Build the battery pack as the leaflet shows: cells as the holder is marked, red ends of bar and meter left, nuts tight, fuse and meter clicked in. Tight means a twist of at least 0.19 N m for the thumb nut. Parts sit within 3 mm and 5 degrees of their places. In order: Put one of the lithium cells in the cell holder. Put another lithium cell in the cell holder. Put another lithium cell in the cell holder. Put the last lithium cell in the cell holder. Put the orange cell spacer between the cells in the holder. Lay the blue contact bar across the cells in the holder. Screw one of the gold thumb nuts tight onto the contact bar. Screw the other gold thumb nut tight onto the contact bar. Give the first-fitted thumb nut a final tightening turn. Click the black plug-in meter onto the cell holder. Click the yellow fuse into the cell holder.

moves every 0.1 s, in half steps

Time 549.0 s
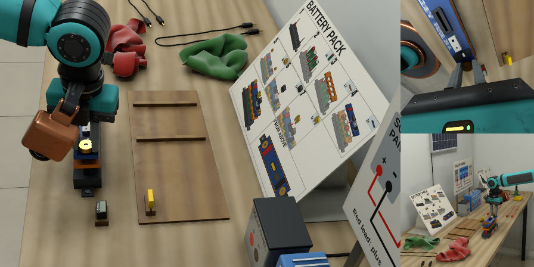C541 R465654416500600500600500492023

R496498500500526500500
hold
hold
hold
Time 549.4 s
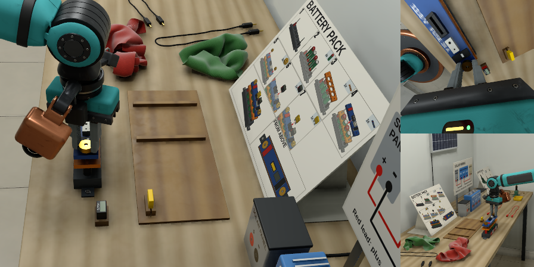C541 R465654416500600500598499482023

R496498500500504500500
hold
hold
R498498500500500500500
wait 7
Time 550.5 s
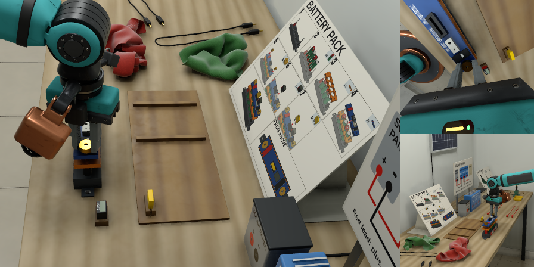C541 R465654416500600500598499481023

R498498500500500500517
hold
hold
hold
R498480498
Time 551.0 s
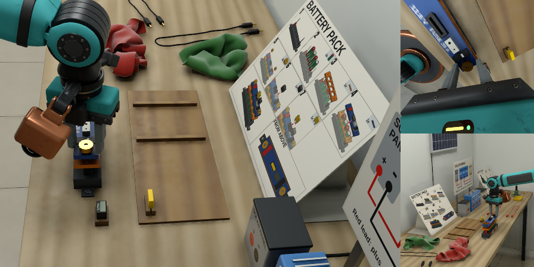C541 R465654416500600500598500481040

R501464492
R509458473500490500500
R522468447500476500495
R535496421500462500500
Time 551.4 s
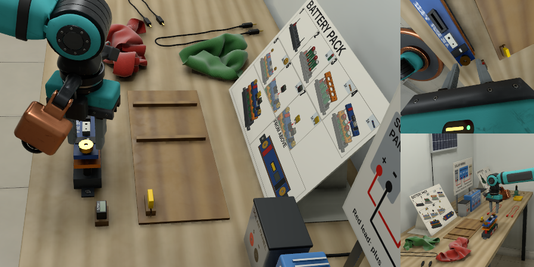C541 R466650414500600500599500483039

R544528404500454500500
R541562404500456500500
R532584415500462500500
R519586439498472500500
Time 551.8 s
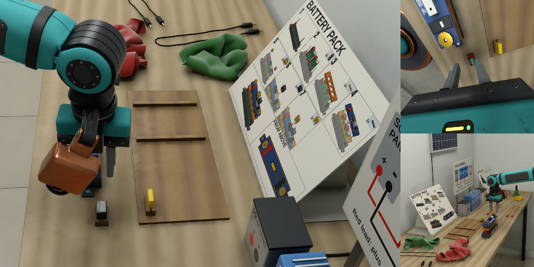C541 R473656399500600501600500508035

R511574462498482500503
R504550481
hold
hold
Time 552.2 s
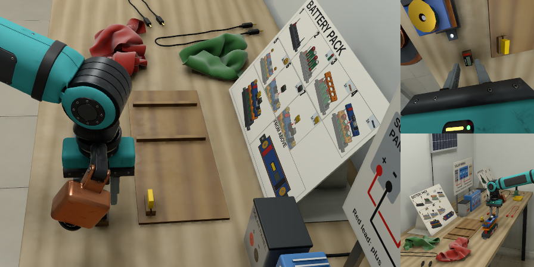C541 R474665394500600500599500516035

R498502500500500498503
R498500500500500500503
R498498500500500500495
hold
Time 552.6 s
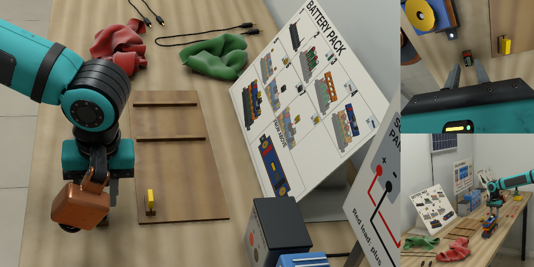C541 R474666394500600500599500516033

hold
R500510504
R501524506500500498500
R503536506
R500538504
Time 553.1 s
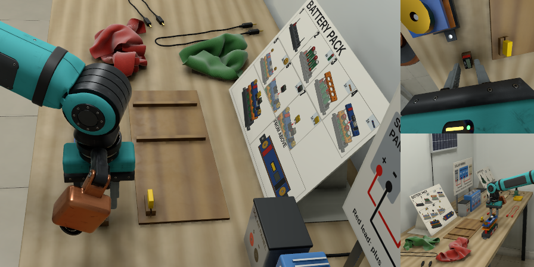C541 R475669394500600500599500516033

R500528502
hold
hold
hold
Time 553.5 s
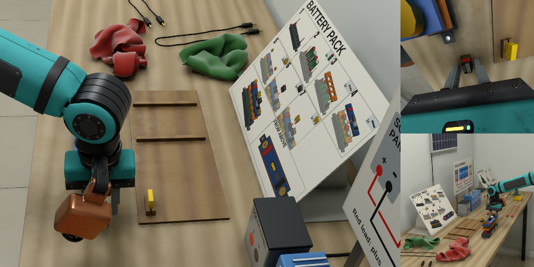C541 R475673395500600500599500516033

R498498500500500500467
hold
hold
hold
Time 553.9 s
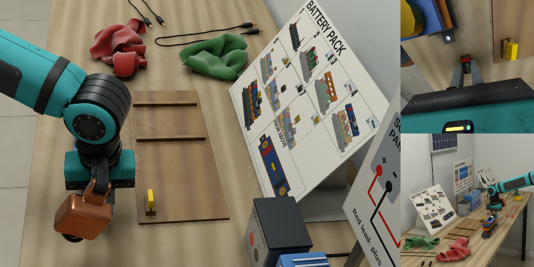C541 R475673395500600500599500516017

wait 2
R498480500
R498460500
R494432503
R489410509
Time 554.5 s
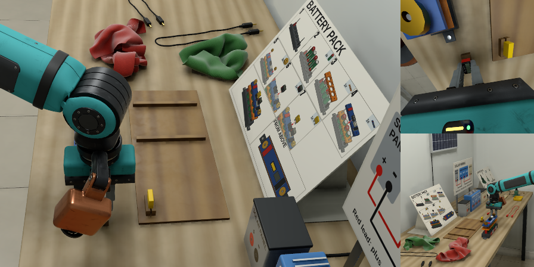C541 R475668395500600500599500516017

R483392528
R476384549
R473392574
R467406593
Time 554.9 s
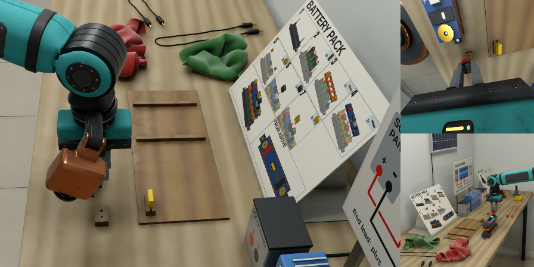C541 R472653400501600500599500516017

R463426607
R458444616
R458470618
R461494612
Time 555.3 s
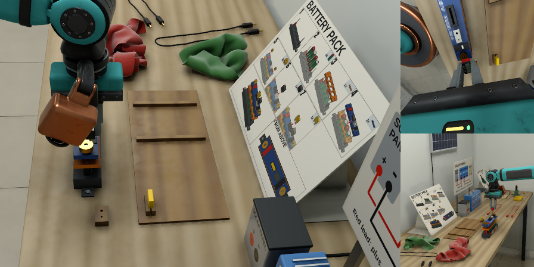C541 R466643417501600499599499516017

R471516588
R479528561
R488524534
hold
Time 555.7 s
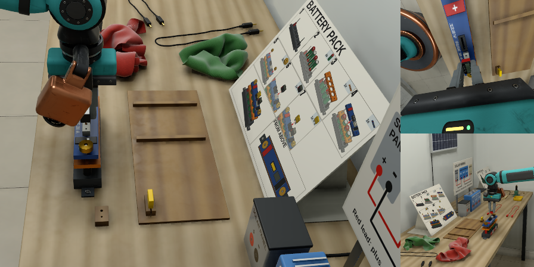C541 R463646428500600499599500516017

R497506506
hold
hold
hold
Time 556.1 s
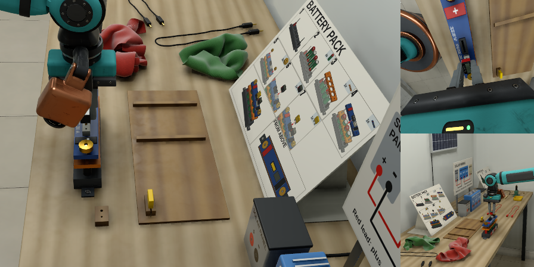C541 R463647429500600500599500516017

hold
R500504500
R502508500
R502512498
R502512498
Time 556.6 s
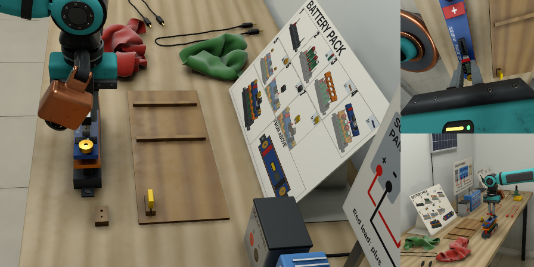C541 R463648429500600500599500516017

R500512498
R500512498
R500516500
R502520500
R500498500
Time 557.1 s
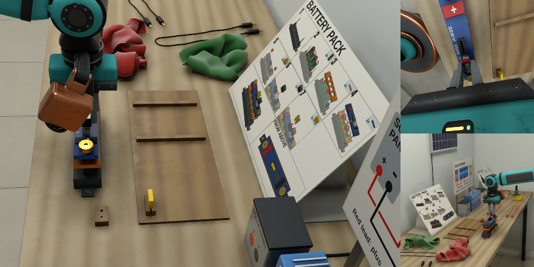C541 R463649429501600500599499516017

hold
hold
hold
hold
hold
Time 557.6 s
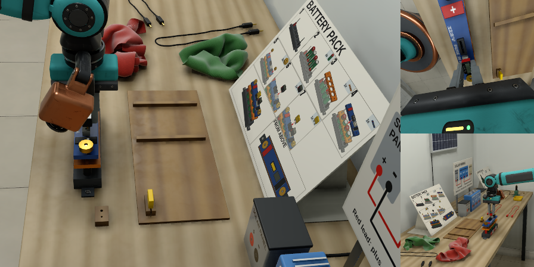C541 R463649429500600500599500516017

hold
R496498499500500498500
R494496497
R494498497
R496500497
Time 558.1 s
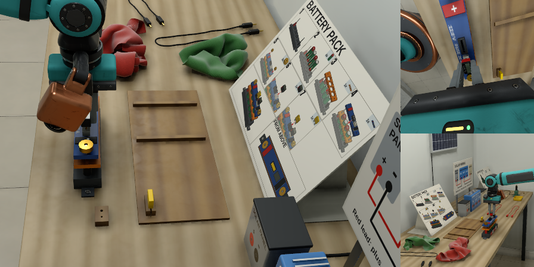C541 R463649428501600500599499516017

hold
R500500500
R498500502
R496502502
R494502503
R494502501
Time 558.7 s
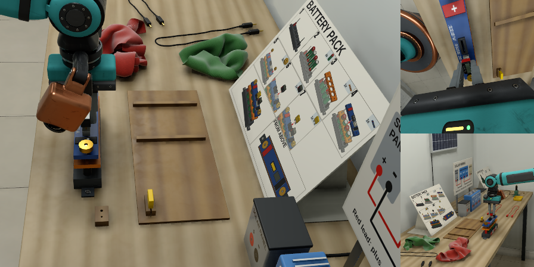C541 R463649428501600500599499516017

R496502499
R498500498
R498500498
R498502498
R498506500
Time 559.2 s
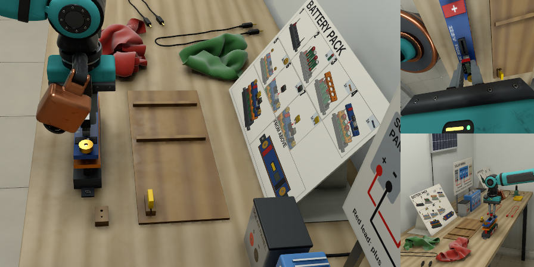C541 R463649428501600500599499516017

R498510500
R498514500
R498514500
R498512500
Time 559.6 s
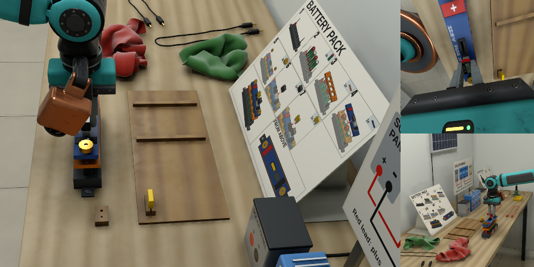C541 R463651428501600500599499516017

R498512500
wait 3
R498510500
R498504500
R498498500
R498492500
R498486500
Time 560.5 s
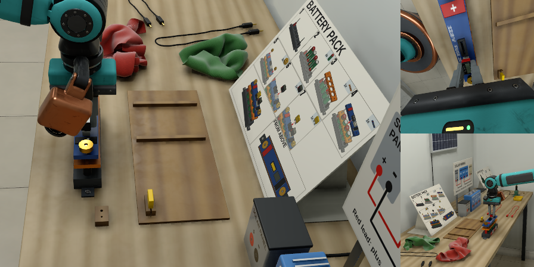C541 R463651428500600500599500516017

R498482500
hold
hold
hold
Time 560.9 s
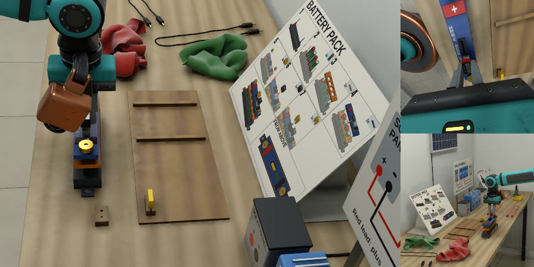C541 R463649429501600500599499516017

hold
R500490500
R500482500
R500478498
R498478498
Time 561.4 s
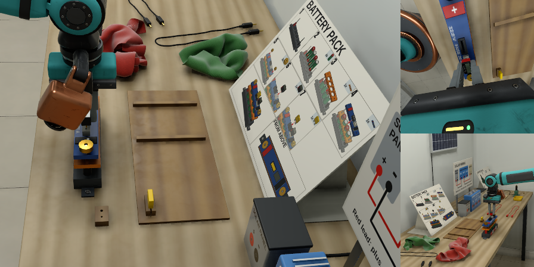C541 R463648429501600500599499516017

R498484498
hold
R498494498
hold
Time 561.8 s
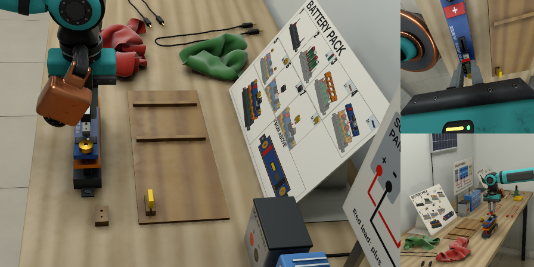C541 R463646428501600500599499516017

hold
R498500500
R498506502
R498510502
R498512502
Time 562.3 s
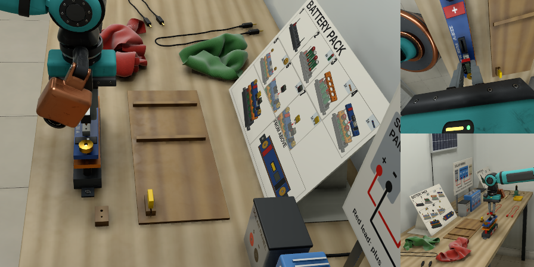C541 R463647428501600500599499516017

R498512500
R498514500
R498514500
R498514502
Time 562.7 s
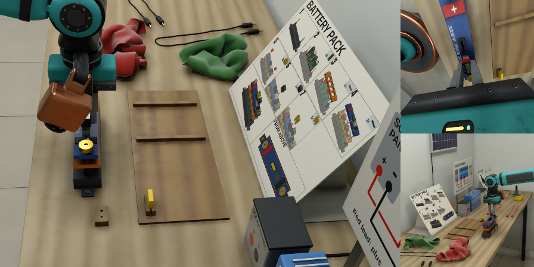C541 R463649428501600500599499516017

R498514502
R498514500
R498514500
R498512500
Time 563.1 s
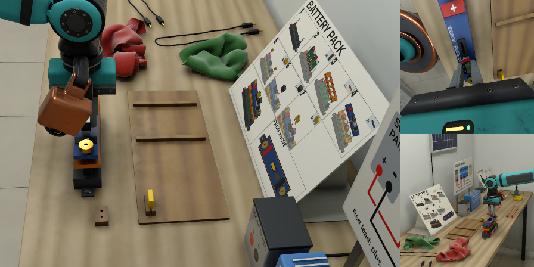C541 R463651428501600500599499516017

R498512500
hold
hold
R498498500
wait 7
R498496502
hold
R498494500
hold
hold
hold
R498498500500500500500
hold
hold
hold
R498498500500500500516
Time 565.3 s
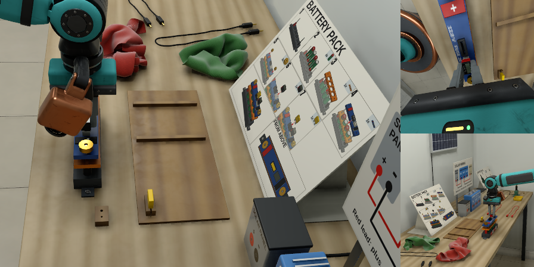C541 R463651428500600500599500516017

hold
hold
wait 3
R498478500500500498500
R501458496
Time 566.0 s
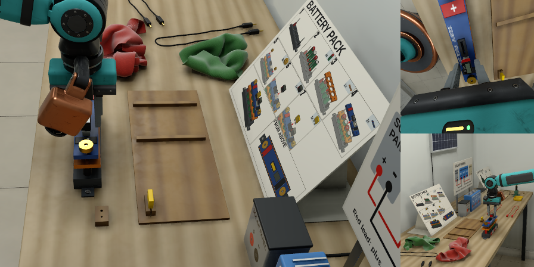C541 R463651429500600500599500516033

R516446486
R535450471500498500497
R561474452500498500507
R580496434
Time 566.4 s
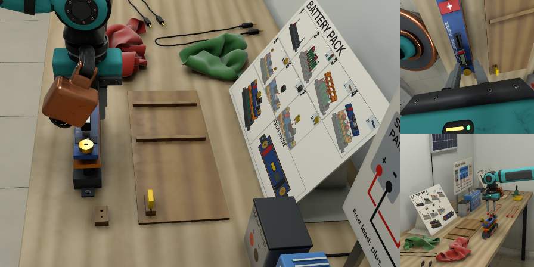C541 R467644425501600500599499516030

R591520420500498500500
R598534413500498500496
R600546415500496500500
R599554419
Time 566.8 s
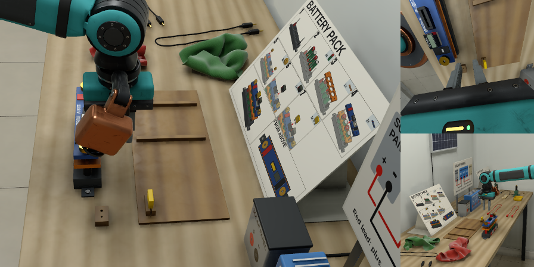C541 R482648413500600500598500518026

R590562428
R575568438
R555566455
R535558471500498498503
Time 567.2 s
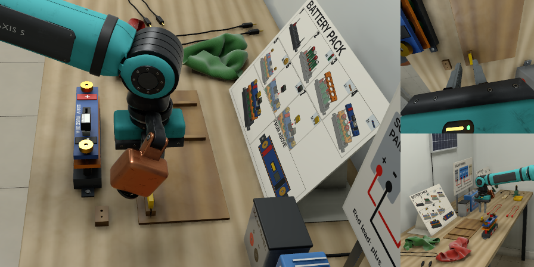C541 R494658403500600500598500519026

R516538486
R505520495500498500496
hold
hold
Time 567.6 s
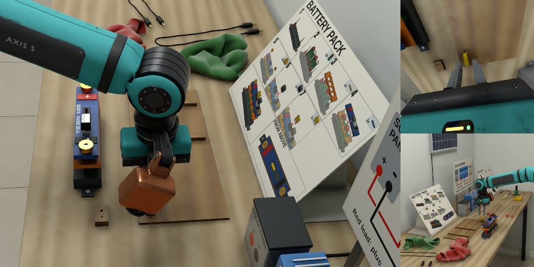C541 R497663402500600501598500519025

hold
hold
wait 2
R496514500498504498500
R494532503498508498500
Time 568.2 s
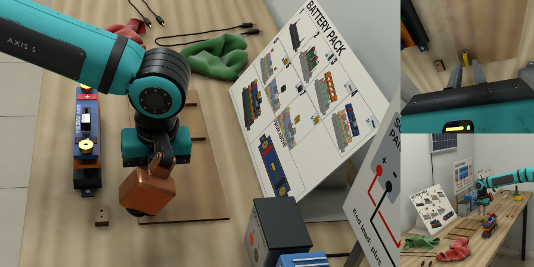C541 R497664402500600500598500519025

R492546503
R492548501500506500500
R494534501
R496518500500502500500
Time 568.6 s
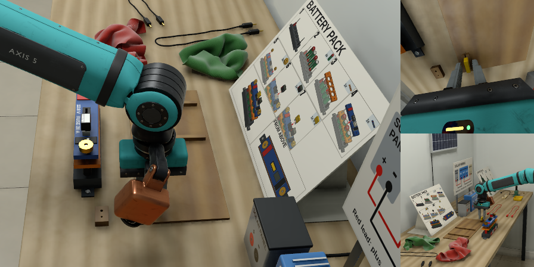C541 R496671402501600500599500516025

hold
hold
hold
R498498500500500500475
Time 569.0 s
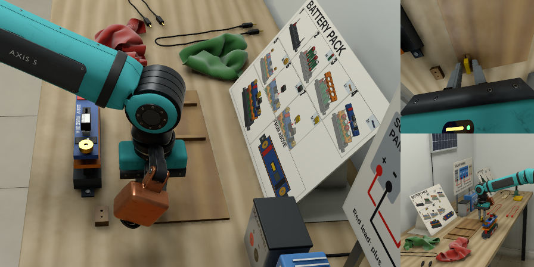C541 R496671402501600500599499515021

hold
hold
hold
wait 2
R498480500
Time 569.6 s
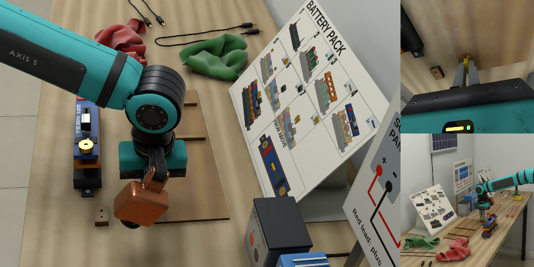C541 R496671402500600500599500515008

R496458502
R484430514
R469410530
R450400551
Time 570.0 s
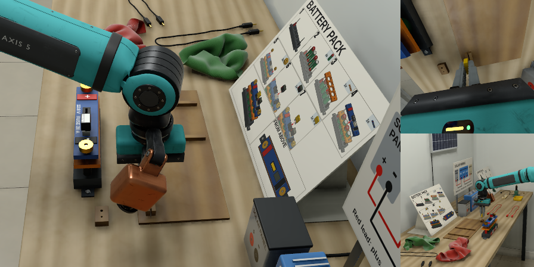C541 R493662404501600500599499515008

R439398564
R429406575
R422412582
R416422587
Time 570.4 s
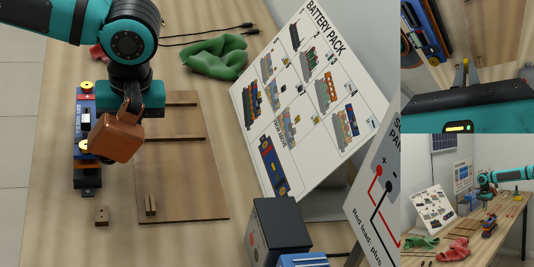C541 R485649413501600499599499515008

R413432591
R409444596
R407458596
R415484591
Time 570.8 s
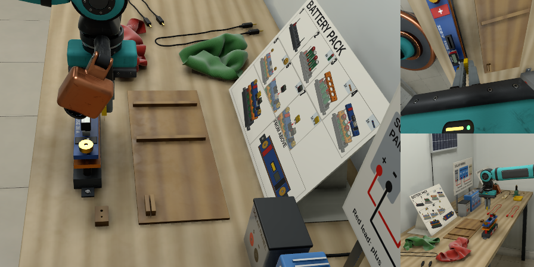C541 R470640429501600499599499515008

R426510582
R447532559
R466542536
R482534516
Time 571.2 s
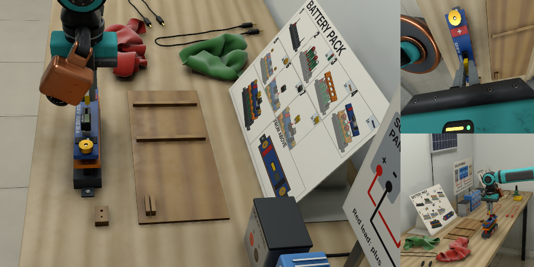C541 R462644438501600499599500515008

hold
hold
hold
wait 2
R498500498
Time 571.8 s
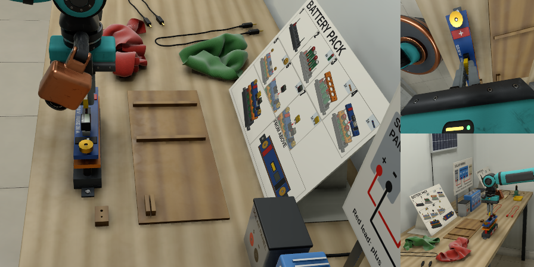C541 R461646438500600500599500515008

R498504496
R500508496
R500510496
R500512498
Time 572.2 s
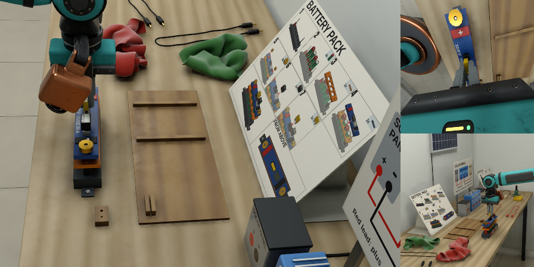C541 R461647438500600500599500515008

R498512498
R498512498
R498512498
R498514500
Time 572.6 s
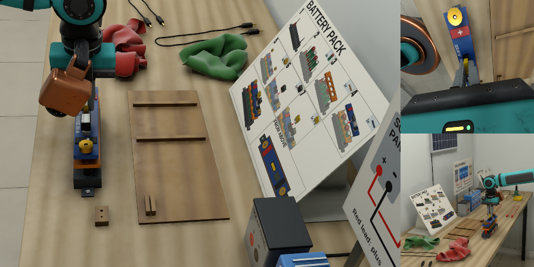C541 R461649438501600500599499515008

R498518500
R496518502
R496522502500500502500
hold
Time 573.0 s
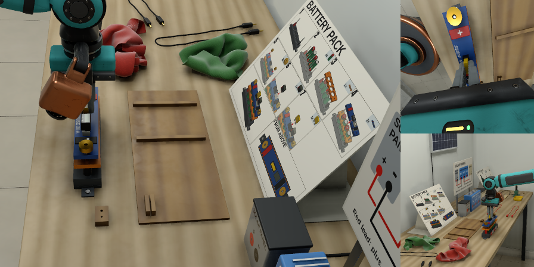C541 R461651438501600500599499515008

R496516500
R498498500500500500500
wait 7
R498496500
hold
R498494500
hold
hold
hold
R498498500
hold
hold
hold
R498498500500500500516
